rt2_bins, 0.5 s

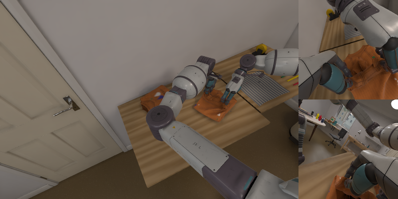R 637 -57 917, -14 29 -95, -42 85 32, 0, tips 22 53 150, 29 72 154, 7 68 152. L 759 11 916, -16 28 -95, -46 83 32, 0, tips 25 -54 151, 32 -72 156, 6 -64 152. Base. Camera 168 459 1734, 64 -6 -77, -28 -95 -16

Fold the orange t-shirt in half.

0 143 97 103 146 137 128 255 128 128 128 128 128 128 128 128 128 142 99 103 146 138 129 255 128 128 128 128 128 128 128 128 128 128 128 128
